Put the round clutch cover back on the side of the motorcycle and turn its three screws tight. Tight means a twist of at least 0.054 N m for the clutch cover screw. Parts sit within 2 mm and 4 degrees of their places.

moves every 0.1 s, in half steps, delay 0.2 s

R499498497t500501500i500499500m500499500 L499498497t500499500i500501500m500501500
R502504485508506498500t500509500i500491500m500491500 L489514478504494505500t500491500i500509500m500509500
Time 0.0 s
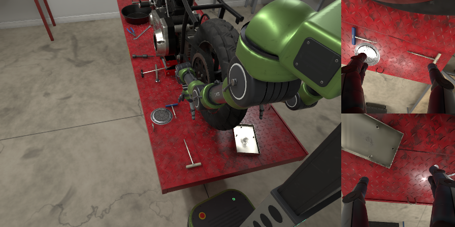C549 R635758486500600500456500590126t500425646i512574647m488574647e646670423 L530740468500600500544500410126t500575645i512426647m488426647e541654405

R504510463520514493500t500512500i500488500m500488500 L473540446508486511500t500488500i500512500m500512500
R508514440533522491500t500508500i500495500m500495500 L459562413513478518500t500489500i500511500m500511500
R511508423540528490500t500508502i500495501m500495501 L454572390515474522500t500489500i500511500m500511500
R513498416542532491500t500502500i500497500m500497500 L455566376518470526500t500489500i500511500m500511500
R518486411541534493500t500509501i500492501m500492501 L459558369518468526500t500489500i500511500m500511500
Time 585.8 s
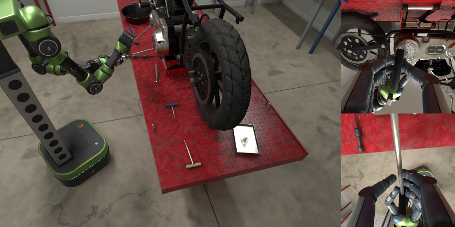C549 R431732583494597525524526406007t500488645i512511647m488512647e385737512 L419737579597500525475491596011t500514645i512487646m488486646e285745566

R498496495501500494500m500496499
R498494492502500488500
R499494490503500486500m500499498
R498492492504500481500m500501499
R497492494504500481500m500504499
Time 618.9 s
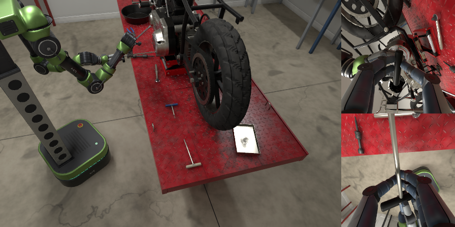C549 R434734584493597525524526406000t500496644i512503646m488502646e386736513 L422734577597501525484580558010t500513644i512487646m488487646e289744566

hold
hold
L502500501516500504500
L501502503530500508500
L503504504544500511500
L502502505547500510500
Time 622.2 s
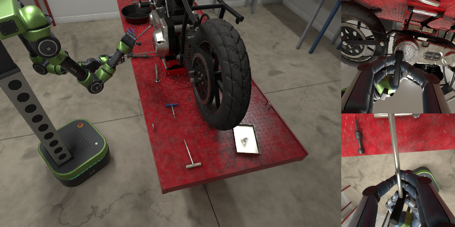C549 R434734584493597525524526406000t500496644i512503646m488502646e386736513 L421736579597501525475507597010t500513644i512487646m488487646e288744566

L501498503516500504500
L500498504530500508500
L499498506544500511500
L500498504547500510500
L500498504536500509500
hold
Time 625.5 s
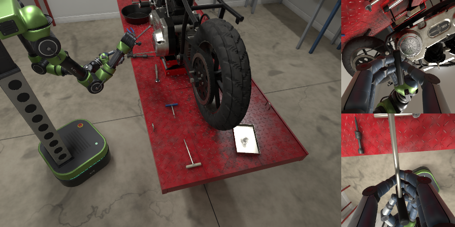C549 R434734584493597525524526406000t500496644i512502646m488502646e386736513 L420735581597501525480443580010t500513644i512484646m488489646e285745567

Lt500491497i500511496m500506498
Lt500499500i500501500m500500501
Lt500501500i500499500m500498500
Lt500503500i500498500m500497500
Lt500504500i500498500m500497500
Lt500506500i500496500m500492500
Lt500506501i500496500
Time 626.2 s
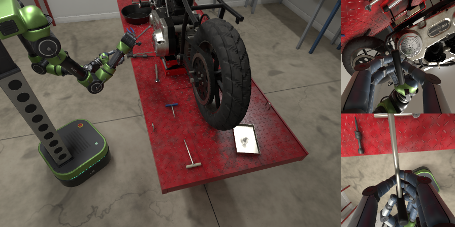C549 R434734584493597525524526406000t500496644i512502646m488502646e386736513 L421735581597501525480442579016t500516644i512480647m488486646e285745567

Li500497500m500494500
Lt500503501i500498500
hold
L484486491i500501499
L462464474i500501500
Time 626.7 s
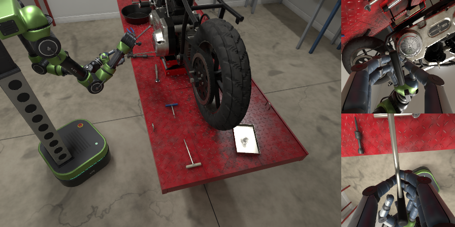C549 R435734584493597525524526406000t500496644i512502646m488502646e386736513 L421735582597501525480442579029t500523645i512475647m488478646e285745567

L452454466478500494500
L458462472440500485500i500502500
L477478485402498475500
L490490494378498468500
L497496496367498467500
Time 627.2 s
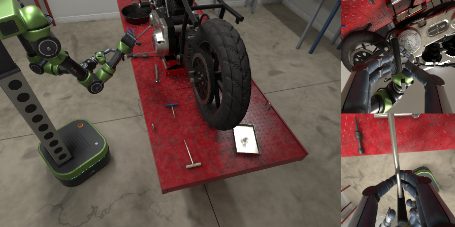C549 R434734584493597525524526406000t500496644i512502646m488502646e386736513 L415729578597500525478456587029t500523645i512477647m488478646e281745567

L497498498363500467500
L497498498363500467500
L497500498363500467500
L497498498362500468500
L497498496362500468500
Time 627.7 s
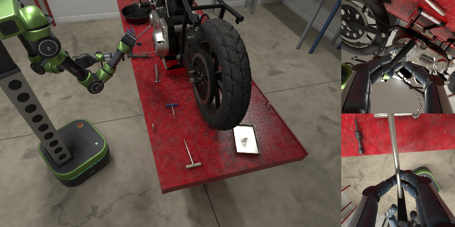C549 R435734584493597525524526406000t500496644i512502646m488502646e386736513 L415729577597499525477542588029t500523645i512477646m488478646e283745566

L497498498362500468500
L497498498363500467500
L497498498361500466500
L498498499361500466500
L498498499361500466500
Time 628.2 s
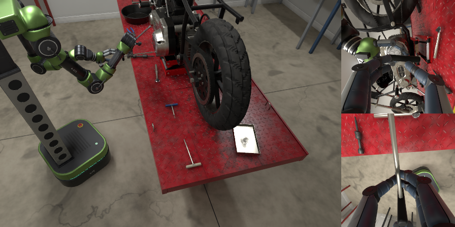C549 R435734584493597525524526406000t500496644i512502646m488502646e386736513 L415729577597501526497599510029t500523645i512477646m488478646e282745568

L498496499361500466500
L497496498362500464500
L496496500362500464500
L501498503384500470500
L509498508422500479500
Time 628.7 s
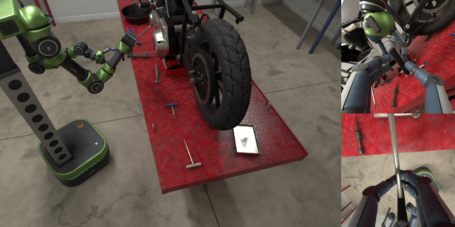C549 R435734584493597525524526406000t500496644i512502646m488502646e386736513 L415729577597501526516574435029t500523645i512477646m488478646e278745568

L518498508
L524498506
L527498506
L527498506
L523498504
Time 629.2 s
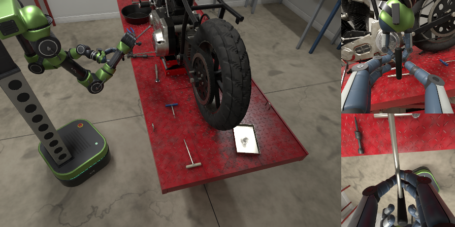C549 R435734584493597525524526406000t500496644i512502646m488502646e386736513 L418729578597501525523538410029t500523645i512477646m488478646e277745568

hold
hold
hold
hold
hold
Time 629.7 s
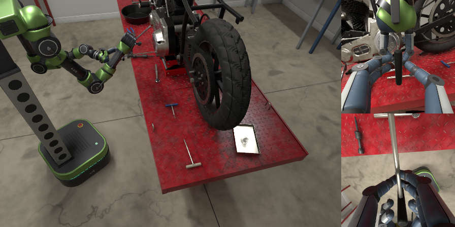C549 R435734584493597525524526406000t500496644i512502646m488502646e386736513 L421729579597501525523538410029t500523645i512477646m488478646e281745569

hold
hold
L500498500487500495500
L501496498477500492500
L501496498476500494500
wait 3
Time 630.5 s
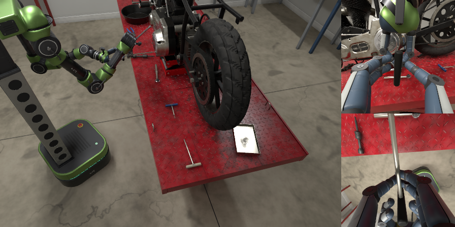C549 R435734584493597525524526406000t500496644i512502646m488502646e386736513 L422728579597501525524528407029t500523646i512477646m488478646e281745569

hold
Lt500496500i500504500m500503500
Lt500495500i500505500m500509500
Lt500495500m500504500
Lt500495500i500505500m500504500
Lt500495500i500505500m500504500
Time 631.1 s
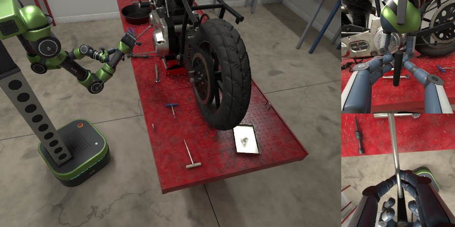C549 R435734584493597525524526406000t500496644i512502646m488502646e386736513 L422728579597501525524527407023t500520646i512480646m488481646e281745569

Lt500499500i500502500m500501500
Lt500490495i500507497m500507497
Lt500481490i500514494m500515494
Lt500478489i500516493m500517493
Li500517493m500517493
Lt500479489i500518492m500518492
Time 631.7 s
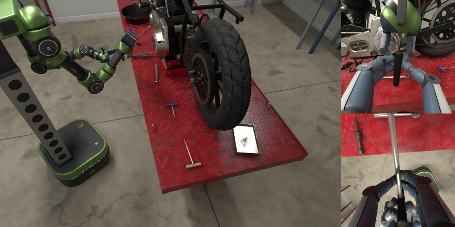C549 R435734584493597525524526406000t500496644i512502646m488502646e386736513 L422728579597501525524527407011t500514644i512485646m488485646e281745569

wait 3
R500502500501500498500t500507497i500495498m500494497
R506508501501500494500t500505498i500496498m500495498
R520510505503500486500t500504498i500497498m500496498
R536510509506500476500t500503499i500498499m500497499
R549506514507500467500m500498499
R559504517508500461500t500502500i500498500
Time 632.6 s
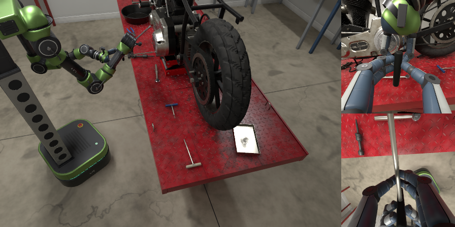C549 R436735585497597526525526407000t500496644i512503646m488502646e386736512 L422728579597501525524527407011t500513644i512485646m488486646e281745569

R564500517509500459500m500498499
R564498517510500457500t500502499i500499499m500498499
R563498515511500460500t500501499i500499499m500499499
R558500512510500462500
R543496508508500470500t500502499i500498499m500498499
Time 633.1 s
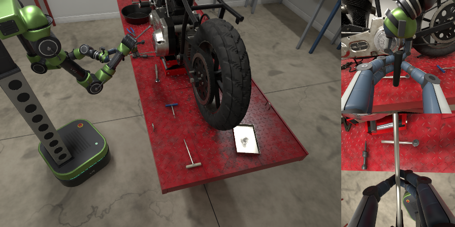C549 R449736588520593532531524408000t500495645i512504646m488503647e385737512 L422728579597501525524527407011t500513644i512485646m488486646e281745569

R527492506
R511490504
R503492502
hold
R498496499501500498500m500497499 Lt500479490m500519492
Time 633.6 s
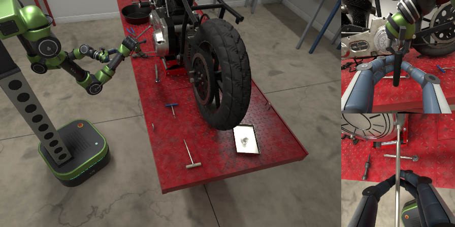C549 R456735590534587535535523409000t500495644i512504646m488503646e385737511 L422728579597501525524527407011t500513644i512485646m488486646e281745569

hold
hold
R494496499m500497499 L492498498
R488496498 L486500497
R483496497 L482500495
R481496496 L480498495
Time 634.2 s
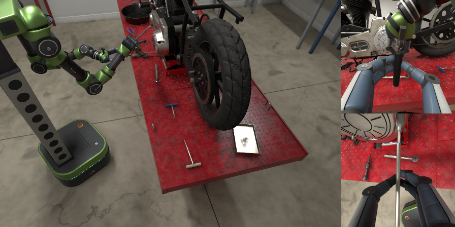C549 R456735590534587536535523409000t500495644i512504646m488503646e384737511 L422728579597501525524527407011t500513644i512485646m488486646e281745569

R481496496 L480498495t500480491
R480498498 L480496498
R481498505 L482494504508500502500
R480496512m500498499 L482490513515500506500
R481494522 L482486520525502512500
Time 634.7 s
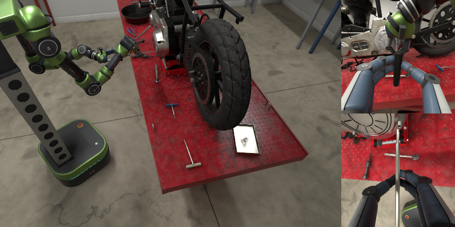C549 R453735589535587536535523409000t500495644i512504646m488503646e383738511 L418728578597501525524527407011t500514644i512486646m488486646e278745568

R481492530 L481482526532502516500
R480492535 L482480531536502518500
R481492538 L482478536538502519500
R480490539 L484480537538502521500
R482488540 L484480537538504521500
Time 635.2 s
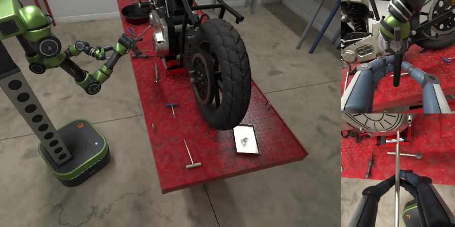C549 R450734594535587535535523409000t500495644i512504646m488503646e382738512 L415726582597504524520544413011t500514644i512486646m488486646e278745568

R485488540 L487480539538504521500
R487490539 L490482538535504520500
R492492530 L493484528526502515500
L496490516516502509500
hold
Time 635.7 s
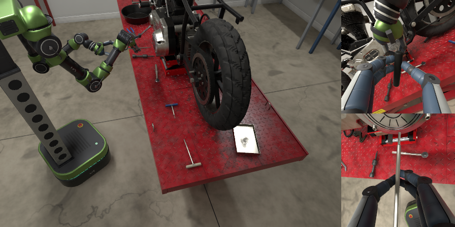C549 R447732602534587535535523409000t500495644i512504646m488503646e382736516 L413722589596512524510566426011t500514644i512486646m488486646e283745570

hold
Lt500481491i500517493m500517492
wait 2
R498496499 L498494499
R497484498e500484500 L498484499e502484501
R497466498e500466500 L498466499e500466500
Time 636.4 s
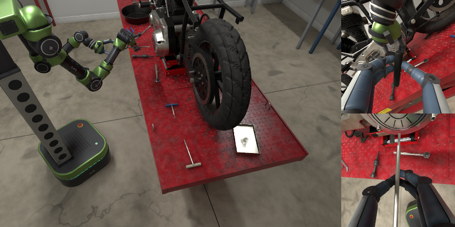C549 R447732603535587536535523409000t500495644i512504646m488503646e383736517 L413722591596513524508570429011t500514644i512486646m488486646e285745570

R497446498e502448501 L498446499e502450501
R498430499e504440505 L498430499e506442501
R498428499e506438506 L498428499e508440502
R498432499e504438505 L498432499e506440501
R498436499e502440501 L498438499e502440501
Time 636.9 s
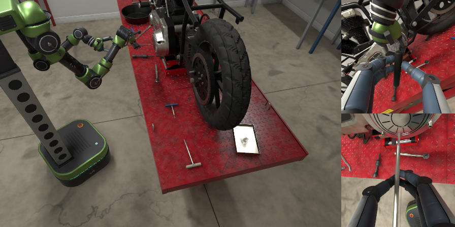C549 R447725603534587536535523409000t500495644i512504646m488503646e383730518 L413715591596513524508570429011t500514644i512486646m488486646e286739570

R498436499e502440501 L498438499e500440500
R498438499e500440500 L497440498e500440500
R498442499e500440500 L497442498e498440499
R498452499e496444495 L498452499e494442499
Re496460495 Le494458499
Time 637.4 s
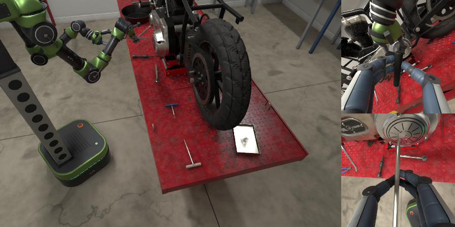C549 R447713603534587536535523409000t500495644i512504646m488503646e383718518 L413703591596513524508570429011t500514644i512486646m488486646e286727571

L498484499
hold
hold
R498496499
hold
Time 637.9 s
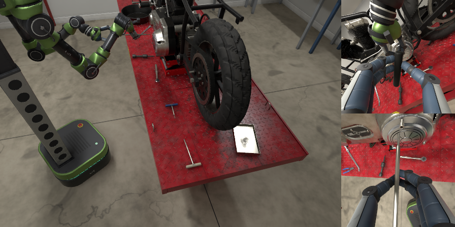C549 R447707603534587535535523409000t500495644i512504646m488503646e383711517 L413697591596513524508570429011t500514644i512486646m488486646e285720570

hold
L500496500
R497498496 L503496502
R498498495 L508496502
L510496503501502498500
R498498495 L508498502
L508498502
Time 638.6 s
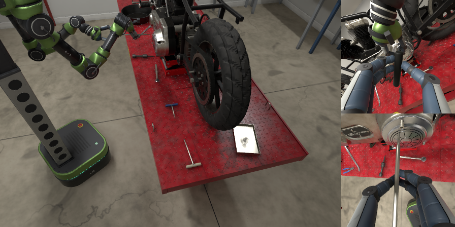C549 R447707603535587536535523409000t500495644i512504646m488503646e383711517 L414697591596513524508570429011t500514644i512486646m488486646e286720571

R497498496 L506498501
L504498500500500500500
hold
hold
hold
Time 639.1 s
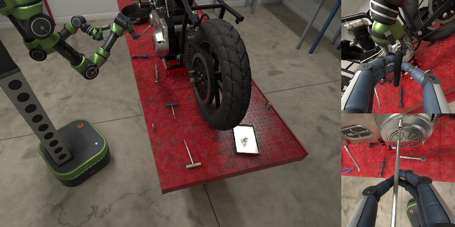C549 R447707603534587536535523409000t500495644i512504646m488503646e383711517 L416697592597513523507570429011t500514644i512486646m488486646e288719571

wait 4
Li500517492m500518491
L499498502
hold
L501496503
hold
Rm500497499
L500498500
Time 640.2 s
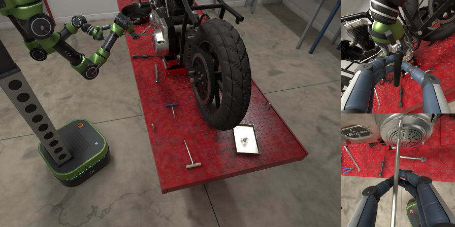C549 R447707602535587536535523409000t500495644i512504646m488503646e383711517 L416697592597513523507570429011t500514644i512486646m488487645e288719571

hold
hold
hold
hold
hold
hold
R499498497
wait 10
L499500497508500502500
L499502497516502504500
R499498497 L499502497522502506500
L499500497525504505500
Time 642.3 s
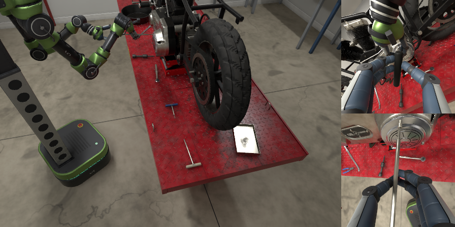C549 R447707602535587535535523409000t500495645i512504646m488503647e383711517 L416697592596513523507571430011t500514644i512486646m488487645e289719571

L499500497525504505500
R497498496 L499500497525504505500
L499500497527502506500
L500500496527502506500
L499500497527502506500
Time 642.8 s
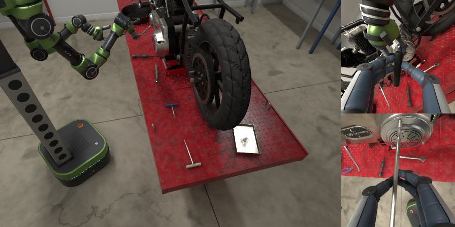C549 R447707602535587535535523409000t500495645i512504646m488503646e383711517 L416697592597513522502581442011t500514644i512486646m488487645e290719571

L499500497527504506500
L499502497525504505500
L499502497525504505500
R498498499 L499502497525502505500
L498502499527502506500
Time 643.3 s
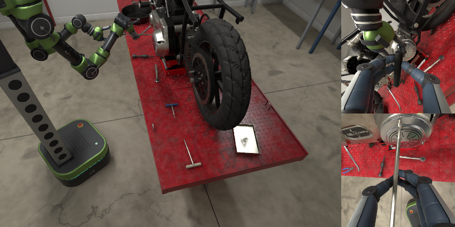C549 R447707602535587535535523409000t500495645i512504646m488503646e383711517 L416698591597513522498590457011t500514644i512486646m488487645e291719571

L498502499527502506500
L498502499524502506500
L498500499519502504500
hold
hold
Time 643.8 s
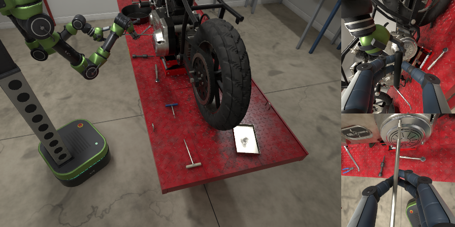C549 R447707602535587535535523409000t500495645i512504646m488503646e383711517 L416699591596514523493596472011t500514644i512486646m488487645e291719571

Li500518491m500519491
hold
L498498499500500500500
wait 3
L500498500508500502500
L500500500515502502500
L501500498522502506500
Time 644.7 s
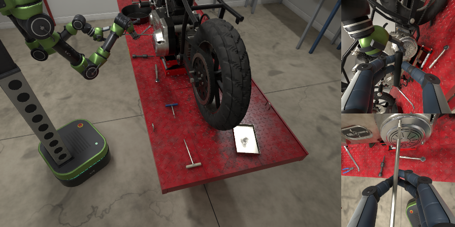C549 R447707602535587535535523409000t500495645i512504646m488503646e383711517 L416699591596514523492597475011t500514644i512486645m488487645e291719570

L499502497525504505500
Ri500498500 L499502497527504506500
L499502497527504506500
R498498499 L498502499527502506500
L498502499527502506500
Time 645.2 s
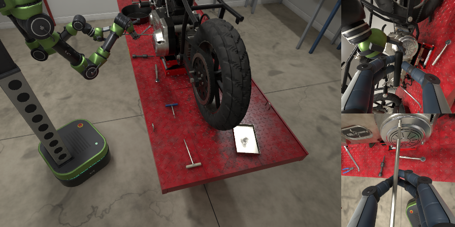C549 R447707602535587535535523409000t500495645i512503646m488503646e383711517 L416699591596514523489599487011t500514644i512486645m488487645e292719570

L498502499527504506500
L498502499527504506500
L498502499525504505500
L498502499525502505500
L500502500525502505500
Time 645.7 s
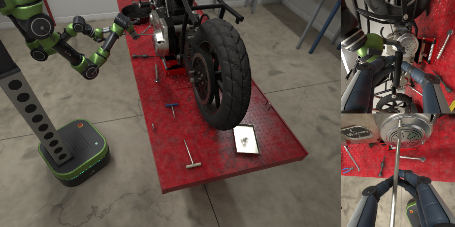C549 R447707602535587535535523409000t500495645i512503646m488503646e383711517 L416700591596514523484599506011t500514644i512486645m488487645e292719569

L500502500527504506500
L500502500527504506500
L500502500525504505500
L500502500519502504500
hold
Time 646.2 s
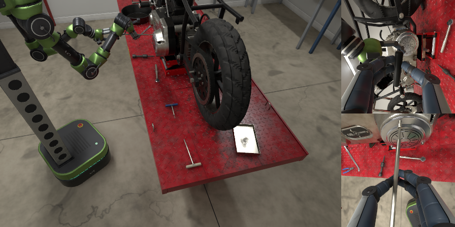C549 R447707602535587535535523409000t500495645i512503646m488503646e383711517 L416700591596514523481595523011t500514644i512486645m488487645e291719569

hold
hold
hold
hold
hold
hold
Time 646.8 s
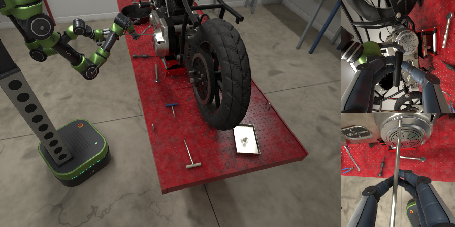C549 R447707602535587535535523409000t500495645i512503646m488503646e383711517 L416701591596514524479593529011t500514644i512486645m488487645e291719569

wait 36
Lt500480491m500520490
hold
hold
hold
hold
hold
hold
hold
hold
hold
hold
hold
hold
hold
hold
hold
hold
hold
hold
hold
hold
hold
hold
hold
hold
hold
hold
hold
hold
R498498499
R499496502 L498498499
hold
hold
hold
hold
hold
hold
hold
hold
hold
L498500499508502502500
L498500499514502503500
L498500499520502505500
L499500502525502505500
